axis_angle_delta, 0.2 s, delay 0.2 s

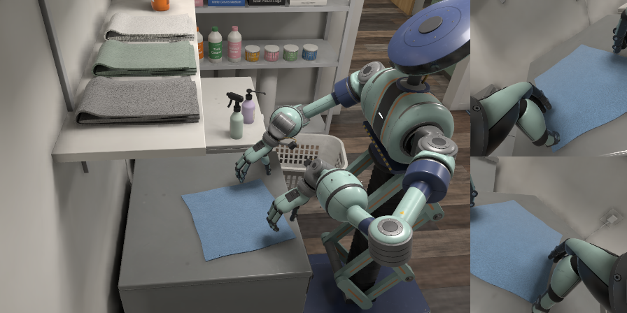R 512 -36 58, -2 -1 -100, 97 23 -2, 90, tips 15 -6 125, 21 99 126, 4 100 125, -13 99 122. L 453 188 59, -2 -1 -100, -97 -23 2, 48, tips 15 -16 124, 21 -78 125, 4 -78 126, -12 -79 121. Camera 721 1072 1036, -9 -78 -62, -99 10 2

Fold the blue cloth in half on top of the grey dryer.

right position: 0.0 0.0 -0.2; rotation: 0.86 -0.14 -0.50 0.1; gripper: 7.0; thumb: 0.0 1.2 0.0; index: 0.0 -1.1 0.0; middle: 0.0 -1.1 0.0; ring: 0.0 -1.2 0.0
left position: 0.0 0.0 -0.3; gripper: 4.8; thumb: -0.1 0.0 0.0; index: 0.0 0.0 0.0; middle: 0.0 0.0 0.0; ring: 0.0 0.0 0.0
